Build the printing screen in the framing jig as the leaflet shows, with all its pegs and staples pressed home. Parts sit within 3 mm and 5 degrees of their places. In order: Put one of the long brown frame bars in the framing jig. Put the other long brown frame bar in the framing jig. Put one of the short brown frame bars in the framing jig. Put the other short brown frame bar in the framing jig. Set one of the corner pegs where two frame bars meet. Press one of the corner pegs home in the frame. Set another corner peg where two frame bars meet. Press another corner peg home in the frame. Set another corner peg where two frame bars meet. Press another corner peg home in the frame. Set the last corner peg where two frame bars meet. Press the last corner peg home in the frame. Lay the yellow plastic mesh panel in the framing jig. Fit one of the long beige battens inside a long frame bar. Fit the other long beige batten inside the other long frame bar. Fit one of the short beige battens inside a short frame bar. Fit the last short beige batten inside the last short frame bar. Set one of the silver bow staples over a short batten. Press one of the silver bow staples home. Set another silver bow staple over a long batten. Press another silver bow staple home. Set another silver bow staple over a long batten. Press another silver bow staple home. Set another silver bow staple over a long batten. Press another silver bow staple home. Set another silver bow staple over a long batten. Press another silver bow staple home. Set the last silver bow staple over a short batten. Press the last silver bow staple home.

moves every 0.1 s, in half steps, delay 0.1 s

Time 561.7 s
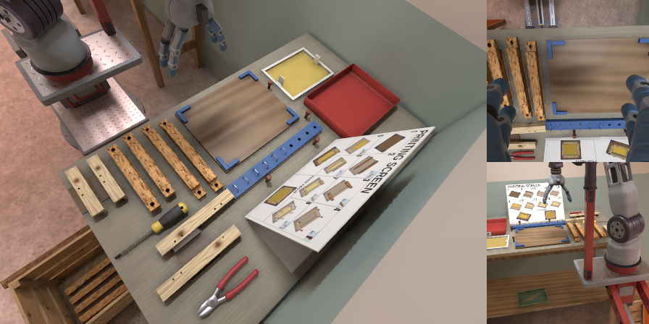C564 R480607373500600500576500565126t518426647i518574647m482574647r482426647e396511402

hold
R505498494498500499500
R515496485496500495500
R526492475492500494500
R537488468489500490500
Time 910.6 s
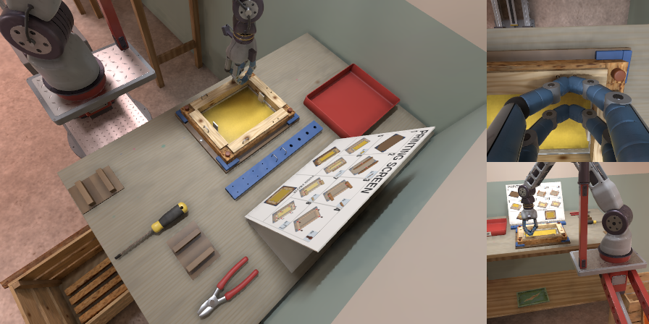C564 R511653402500600501576499565000t518497646i518506647m482506646r482497646e442526398

R496518498
R496520498
R498522499i500455462
R498524499
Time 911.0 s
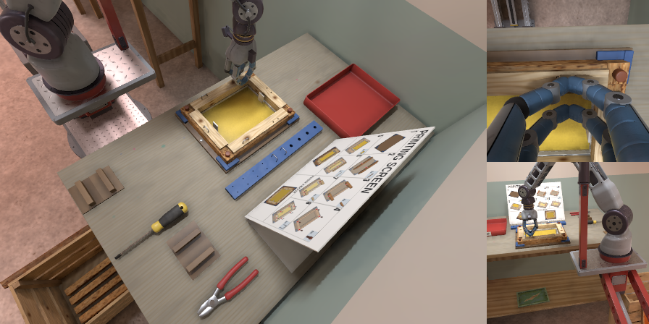C564 R511654402500600501576499565000t518497646i518505646m482506646r482497646e442526398

R498526499
Ri500455463
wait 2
R498528499
R498530499
hold
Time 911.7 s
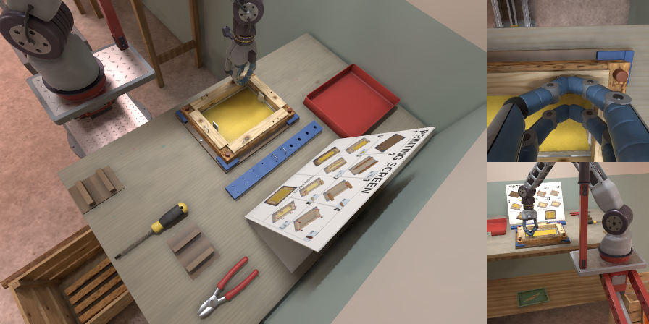C564 R511654402500600502576499565000t518496645i518505646m482506646r482497646e443526398

R497532501
R497534501
R497536501
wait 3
R496526500
R496516500
R496508500
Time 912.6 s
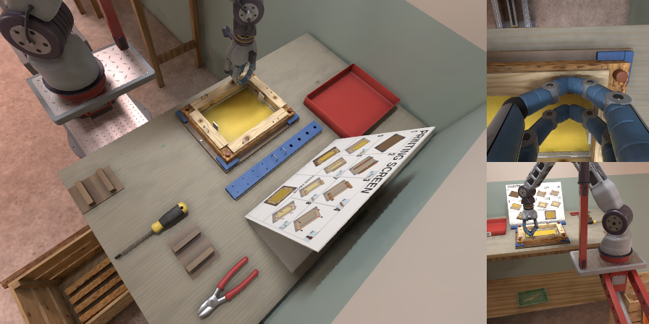C564 R511654402499600502576499565000t518496645i518505646m482506646r482497646e443526398

R497500501
R497490501
R498484499
R500486500i500455462
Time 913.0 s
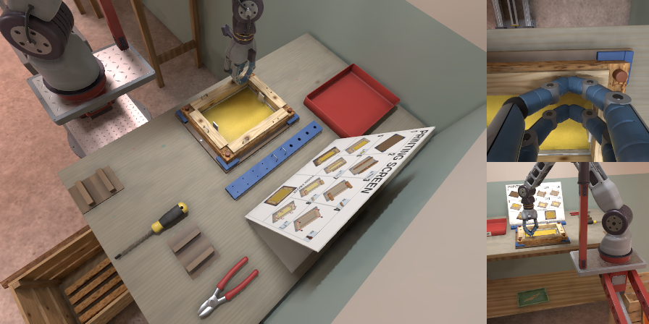C564 R510652402500600500576500565000t518496645i518505646m482506646r482497646e441525398

hold
R500500500
hold
R501500498500502500500t500531478i500456463m500458466r500542464
R505492487500508500500t500521486i500467476m500469478r500531477
R510486476500516500500t500498498i500495494m500495495r500503495
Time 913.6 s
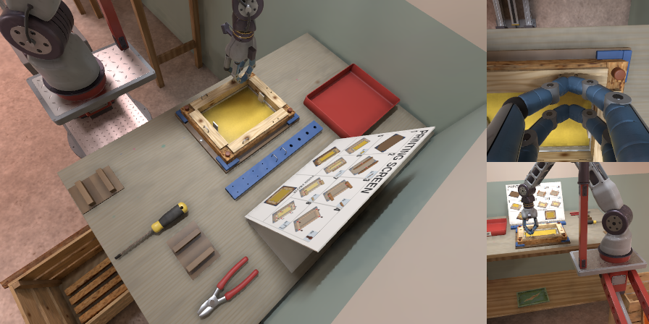C564 R510651401500600500577500564000t518496645i518505646m482506646r482497646e440525398

R514488464500522500500t500482501i500517500m500516501r500482500
R518494457500528500500t500481501i500520501m500518501r500480501
R518498448500532500500m500516502
R519500447500534500500t500494501m500508501r500491501
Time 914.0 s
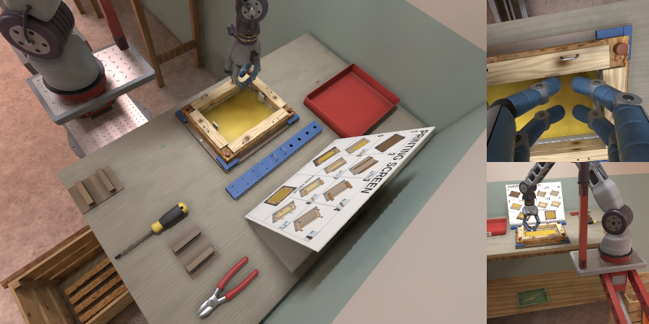C564 R513649393500600500587500549025t518479646i518520646m482519646r482481646e442525394

R520502445500536500500
R522502446500536500500i500501500
R521500448500534500500
R521500448500534500500
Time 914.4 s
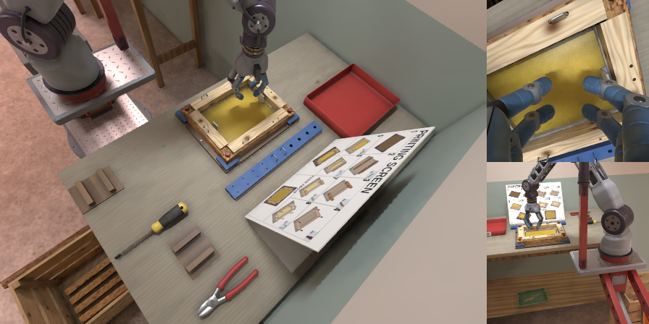C564 R518649382500600501597500525033t518475647i518525647m482524647r482476646e445528388

R520500445498536499500
R518502444498536499500
R517500446500534500500
R519502447500534500500
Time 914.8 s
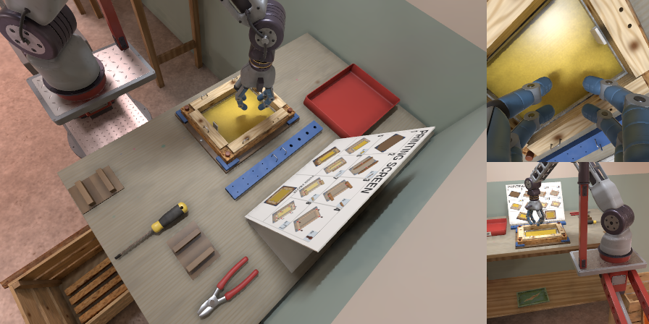C564 R522649371500600500600500500033t518475647i518525647m482524647r482476646e447530383

R519502447500536500500
R517500446500536500500
R520500445500534500500
R523500444498534499500
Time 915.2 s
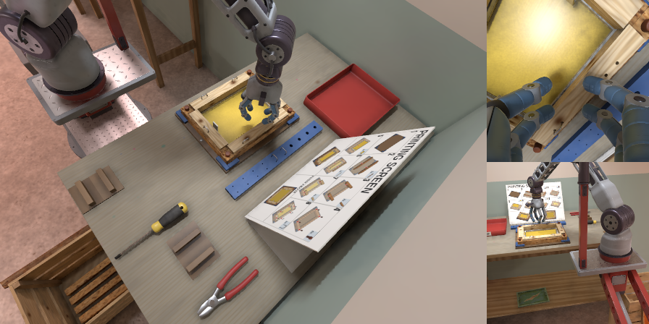C564 R526649359500600501597500474033t518475647i518525647m482524647r482476646e450534377

R522502446498536499500
R519502447500536500500
R519502447500534500500
R522500446500534500500
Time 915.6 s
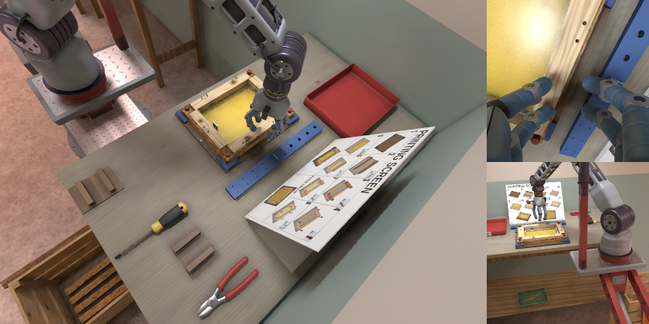C564 R530649348500600501587500450033t518475647i518525647m482524647r482476646e453538371

R522498446500534500500
R521502448500534500500
R519516451498532499500
R514534456498528499500
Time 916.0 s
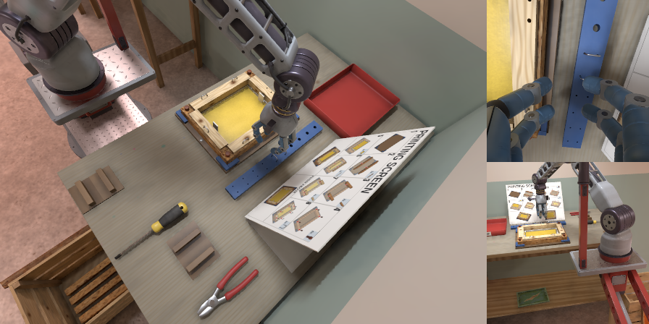C564 R534650337500600501572501431033t518475647i518525647m482524647r482476646e457544366

R509546471500518500500
R506550485500510500500
R503546495
R501538498
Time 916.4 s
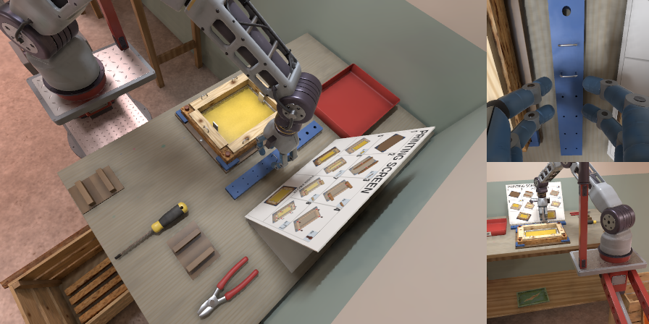C564 R536659331500600501563501422033t518475647i518525647m482524647r482476646e461550362

R500528500
R499520502
R499510502
R500504500
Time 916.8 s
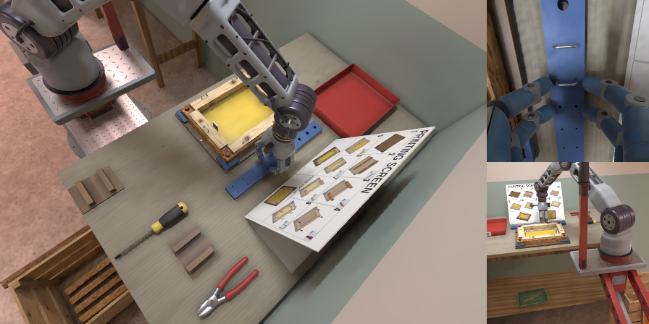C564 R536665331500600500563500422033t518475647i518525647m482524647r482476646e462552362

hold
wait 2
Rt500504500i500497500m500497500r500503500
Rt500506500i500495500m500495500r500505500
Rt500506500m500495500
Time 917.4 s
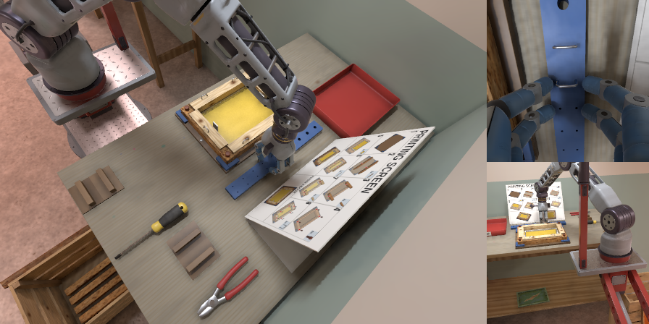C564 R536665331500600500563500422027t518479647i518522647m482522647r482478646e462552362

Rt500501500i500499500m500499500r500501500
Rt500504498i500494498m500494498r500505498
Rt500506497i500492497m500492497r500508497
Rt500506498i500492498
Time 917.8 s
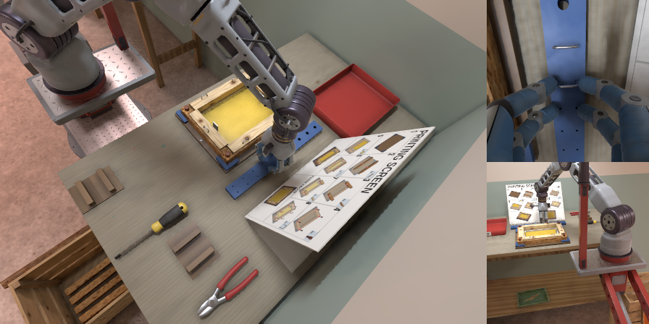C564 R536665331500600500563500422021t518482646i518519646m482516645r482484645e462552362

Rr500504499
hold
Rm500499500
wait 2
Rt500507498i500490497m500497499r500503499
hold
Rt500508497i500489496m500496499r500504499
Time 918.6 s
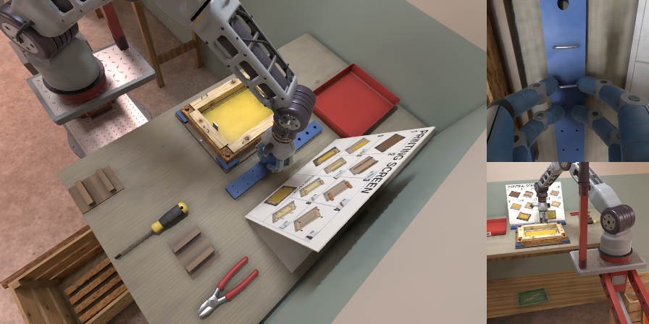C564 R536665331500600500563500422020t518482646i518519646m482510643r482489643e462552362

Rt500507498i500490497m500499500r500501500
Rt500506498i500492497m500502501r500499501
Rt500504499i500494498m500504502r500496502
Rt500503499i500496499m500506502r500494502
Ri500497500m500505502
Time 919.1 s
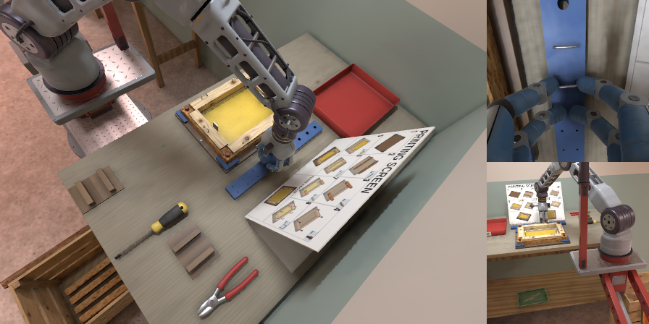C564 R536665331500600500563500422020t518482646i518519646m482511644r482489644e462552362

Rt500502499i500498499m500504501r500496501
R500500500500498500500i500497499r500498501
R500500500500494500500t500504499i500495498m500500499r500501500
R500502500500492500500t500506499i500492498m500496499r500504499
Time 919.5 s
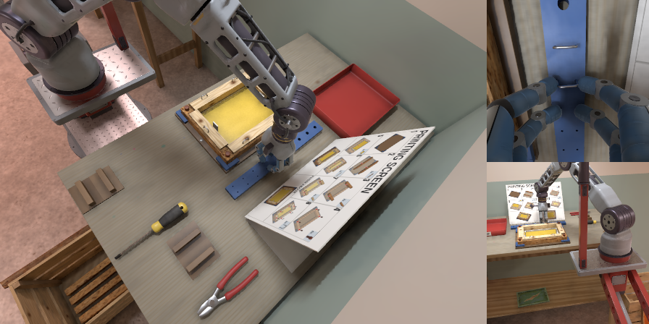C564 R536665331500600500564500423021t518482646i518519646m482515645r482484646e462552362

R500502500500492500500m500495499
Rt500506498i500491497r500504499
Rt500505498i500494498m500499500r500500499
Rt500503499i500495499m500503501r500498501
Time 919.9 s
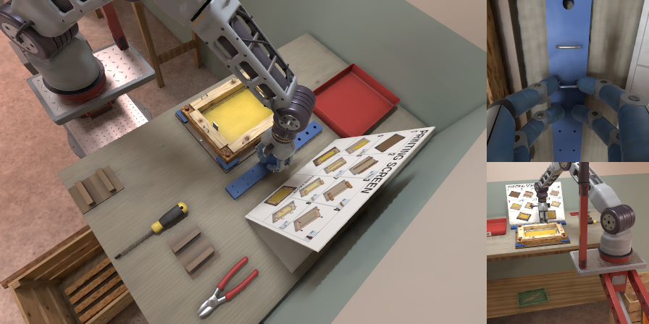C564 R536665331500600500567500426020t518483647i518519646m482511644r482488644e462552362

Ri500496499m500504501r500496501
Rt500502499i500497499m500504501r500496501
R500496500m500503501r500497501
R500490500t500502500i500498500r500498501
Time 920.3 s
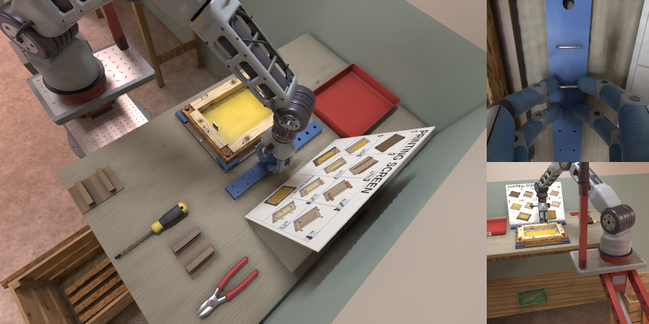C564 R536665331500600500567500426021t518482647i518520646m482515646r482484645e462552362

R500488500t500503499i500496499
R503488499i500495499m500499500r500501500
R503490499i500496499
R500490500t500502500m500501500r500500499
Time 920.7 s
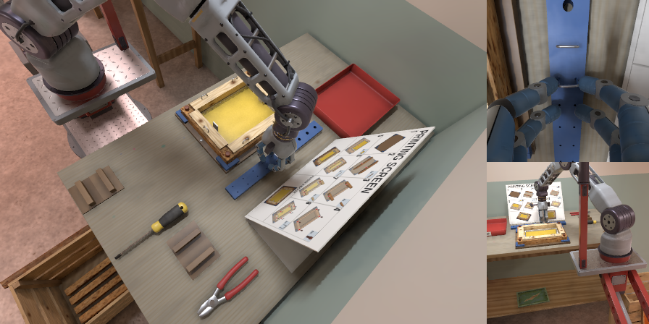C564 R537662331500600500567500426021t518482647i518520647m482515646r482484646e461551362

Ri500497499r500499500
hold
R500500500t500502499
Ri500498499m500501500r500499500
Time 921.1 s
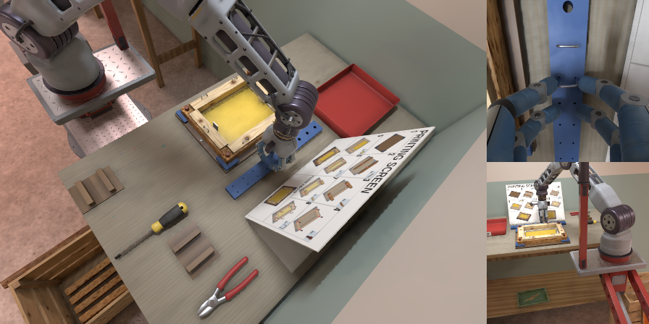C564 R536662331500600500567500426022t518482647i518520647m482516646r482483646e461551362

R500496500t500501499
R500484500
R502468501t500503499i500495499m500498500r500501500
R503458504500494500500t500506499i500492498m500494499r500505499
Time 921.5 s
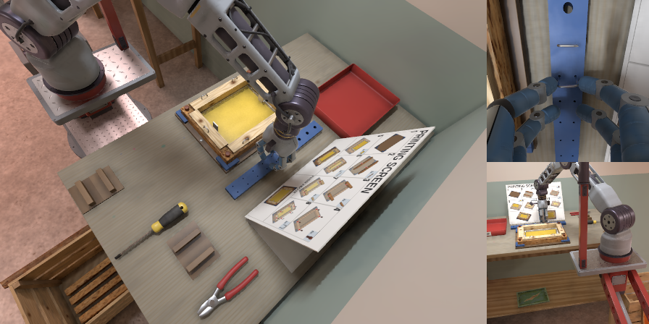C564 R536658331500600500567500426022t518482647i518520646m482517646r482483646e460549362

R503458506500488500500t500507498i500491497m500493498r500506498
R503464511500480500500t500506498m500496498
R505470516500472500500t500504499i500494499m500500499r500501500
R505480521500466500500t500503499i500495499m500503501r500498501
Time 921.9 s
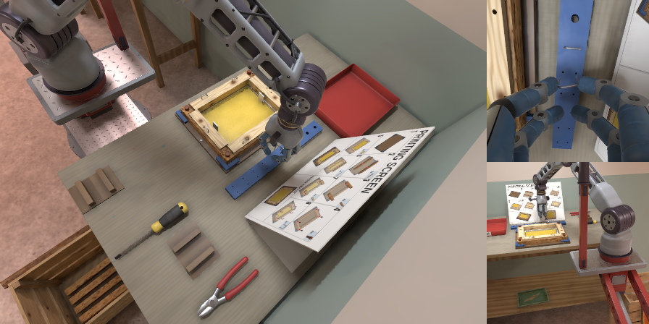C564 R537650333500600500577500436020t518483647i518519646m482511644r482488644e458546365

R505488521500464500500i500496499r500497501
R504494522500466500500t500502499i500497499m500503501r500497501
R506496523500466500500m500503501r500497501
R506500523500466500500
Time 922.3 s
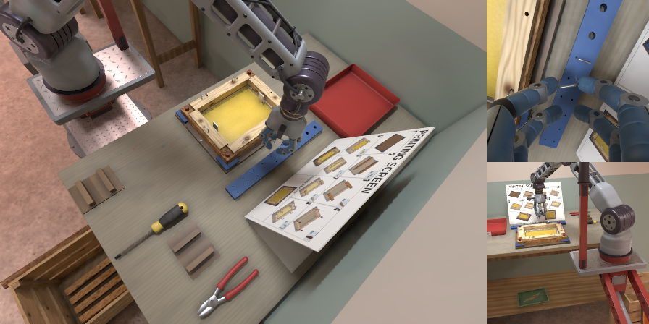C564 R538649338500600500590500457021t518482647i518519647m482515645r482485645e458545367

R506500523500466500500
R505500525500466500500t500502500i500498500
R505500525500466500500r500499501
R506502523500466500500m500501500
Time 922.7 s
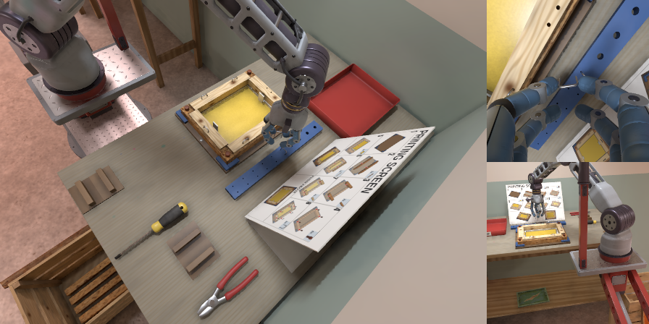C564 R539649343500600500598500481022t518482647i518520647m482516646r482484646e459544370

R506500523500466500500r500499500
R506500523500466500500
R506500523500468500500t500501499
R506502523500466500500
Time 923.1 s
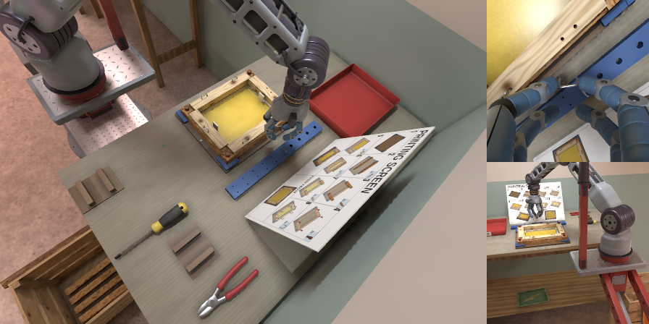C564 R541649348500600500600500506022t518482647i518520647m482517646r482483646e459544372

R506500523500466500500
R506500523502466501500
R505500525502466501500
R506502523500466500500
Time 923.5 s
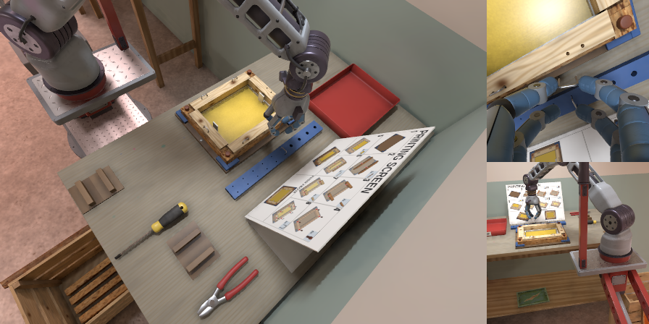C564 R542649353500600501595500531022t518482647i518520647m482517646r482483646e460544374

R506500523500466500500
R506500523500466500500
R506498523500468500500
R505502521500472500500
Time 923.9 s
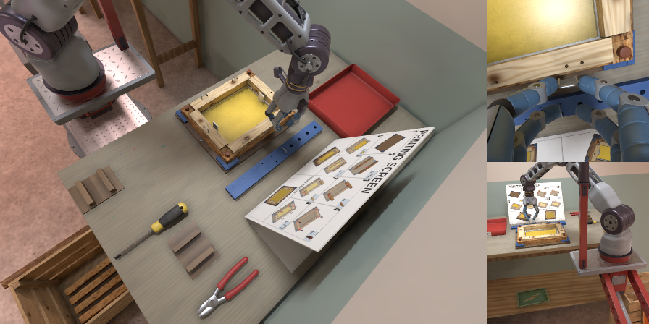C564 R543649358500600500585500553022t518482647i518520647m482517646r482483646e461544377

R505508521500474500500
R505514516500482500500
R503512511500490500500
R502508505
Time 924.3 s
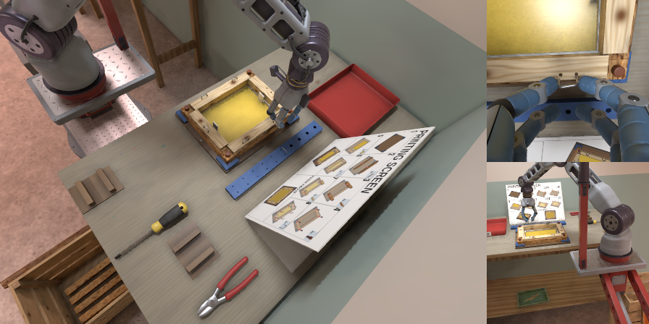C564 R544651361500600500577500564022t518482647i518520647m482517646r482483646e462545378

hold
hold
hold
R499500497503508499500
R497502496504514497500
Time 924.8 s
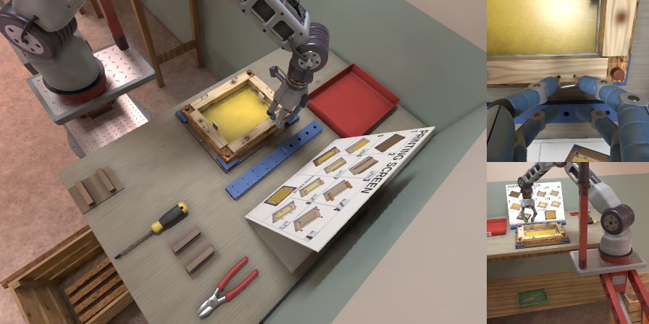C564 R544651362500600501577500564022t518482647i518520647m482517646r482483646e462545378

R496504495505518498500
R497502496505516498500
R499502497503512499500
R498502499501506498500
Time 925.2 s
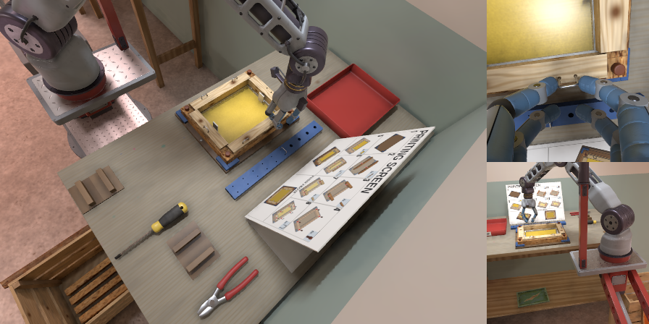C564 R543652361501600504584497554022t518482647i518520647m482517646r482483646e461545377

hold
hold
hold
R500502500
R500504500
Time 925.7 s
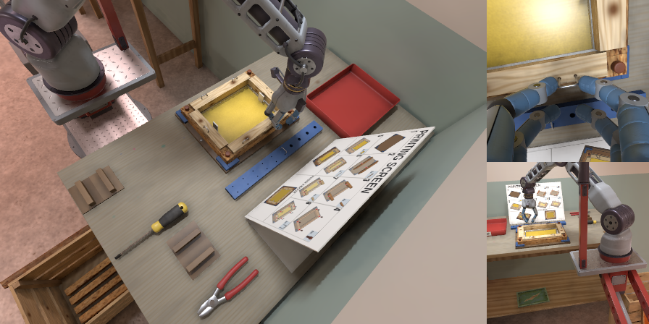C564 R543652361502600504585496553022t518482647i518520647m482517646r482483646e461545377

R500506500
hold
R500504500
R500504500
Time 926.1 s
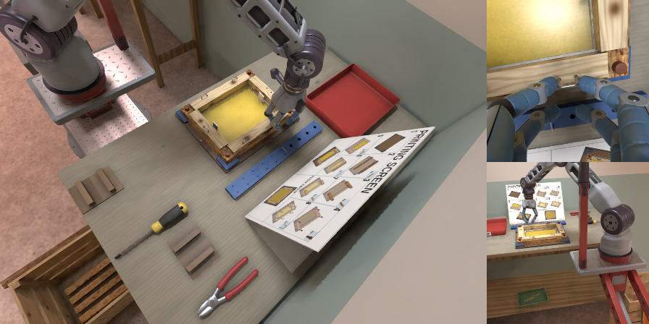C564 R543653361502600504585496553022t518482647i518520647m482517646r482483646e461545377

R500504500
R500502500
R500502500
Rt500502500i500497499
hold
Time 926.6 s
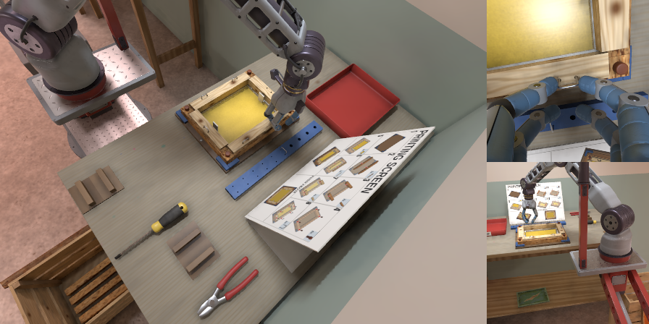C564 R543654361502600504585496553021t518482647i518520647m482517646r482483646e461545377

hold
Rt500501500i500499500
Rt500500499i500501500
Rt500499500m500501500r500499500
Ri500501500
Rt500499500i500501500m500502500r500498500
Rt500498500i500502500m500502500r500498500
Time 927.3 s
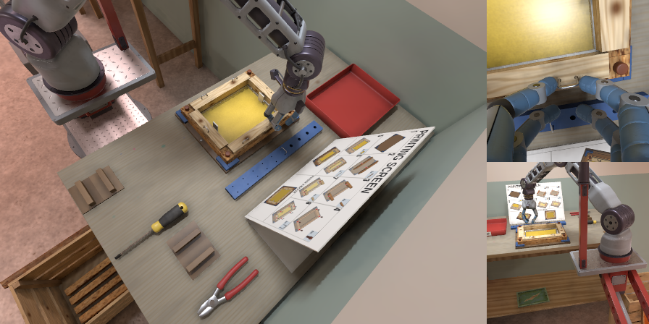C564 R543654361502600504585496553024t518481647i518521647m482518646r482481646e461545377

Rt500495500i500505500m500505500r500495500
Rt500495500i500504500m500505501
Rm500504501r500496501
Rm500503500r500498500
Rm500502500
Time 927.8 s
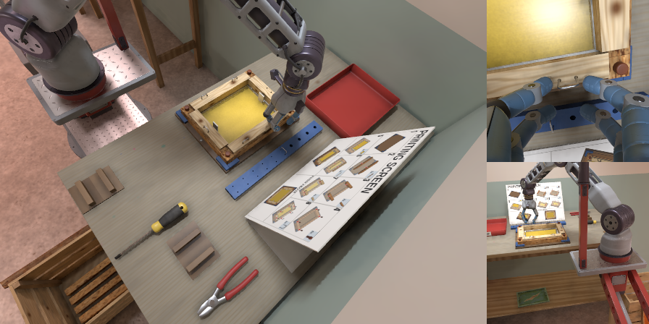C564 R543654361502600504585496553034t518475647i518525647m482524646r482476646e461545377

Ri500499500r500499500
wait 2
R500494500
R499488502
R499484502499498502500
R502486501497494501500
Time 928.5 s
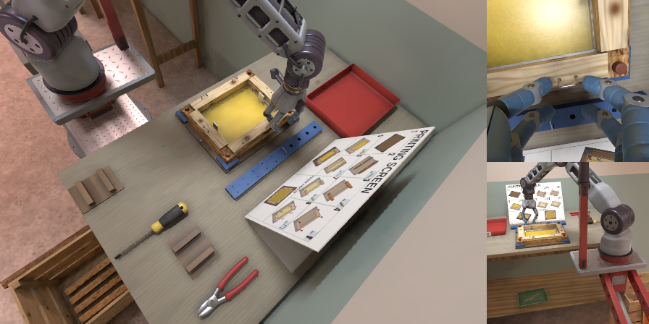C564 R543652361502600504585496553033t518475647i518524647m482524646r482476647e461545377

R504488502497488501500
R503488504496484503500
R504490502496484503500
R502492501496486500500
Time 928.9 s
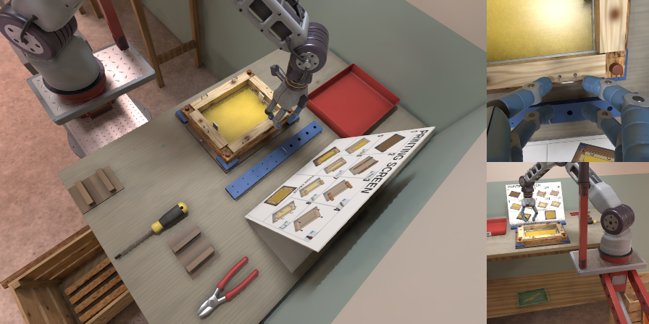C564 R544649361500600502580499561033t518475647i518524647m482524646r482476647e461544378

R500496500497492501500
hold
hold
hold
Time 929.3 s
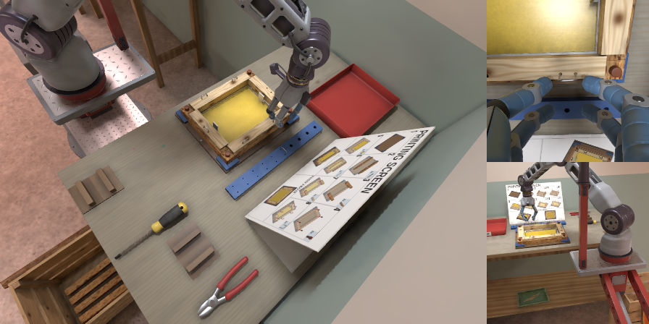C564 R544649361500600500577500564033t518475647i518524647m482524646r482476647e461544379

Rt500503500i500497500m500499500r500502500
Rt500506500i500494500m500495500r500505500
Rt500506500i500494500
R502500501t500506500i500494500m500495500r500505500
Rt500506500i500494500m500495500r500505500
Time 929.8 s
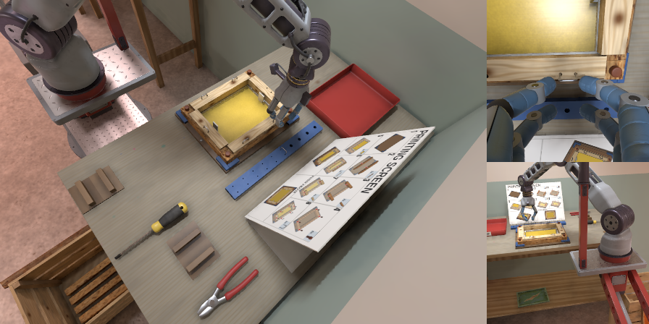C564 R544649361500600500577500564021t518481647i518519647m482520646r482480647e461544379

Rt500506500i500494500m500495500r500505500
Rt500506500i500494500m500495500r500505500
Rt500506500i500494500m500495500r500505500
Rt500506500i500494500m500495500r500505500
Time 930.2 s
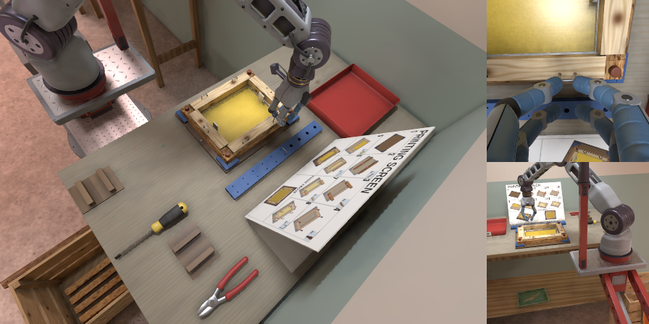C564 R544649362500600500577500564007t518489647i518512647m482515647r482486647e461544379

Rt500506499i500493499m500495500r500505500
Rt500504500m500495500r500505500
Rm500495500r500505500
Rm500495500r500505500
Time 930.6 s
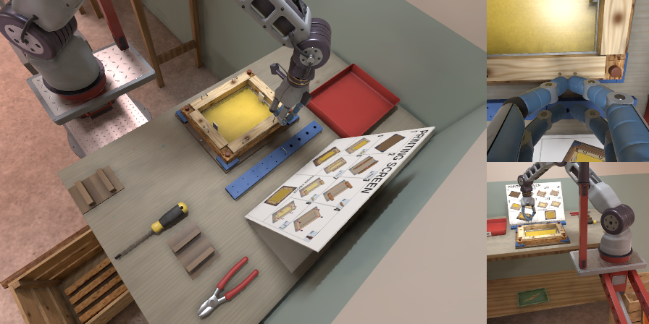C564 R544649362500600500577500564000t518494647i518507647m482509647r482492647e461544379

Rt500506497i500491496m500494497r500507497
Rt500515492i500478489m500481490r500519490
Rt500524485i500465477m500468479r500532479
Rt500533475i500454461m500457464r500543464
Rt500533476i500454461
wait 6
R501502498
R501504498
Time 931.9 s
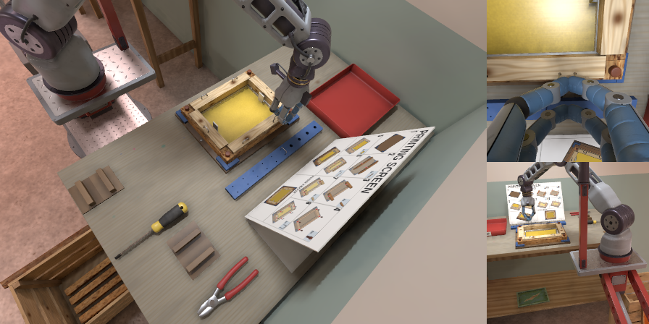C564 R544649362500600500577500564000t518497646i518506647m482505645r482496646e461545379

R500504500
R501504503
R502504501
R500506500
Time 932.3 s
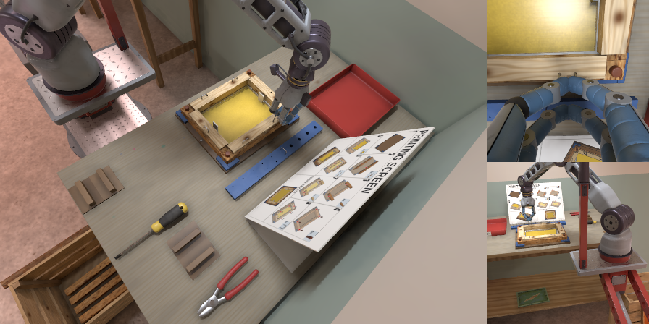C564 R544650362500600500577500564000t518497646i518506647m482505645r482496646e461545379

hold
R500506500
R500506500
R498508499
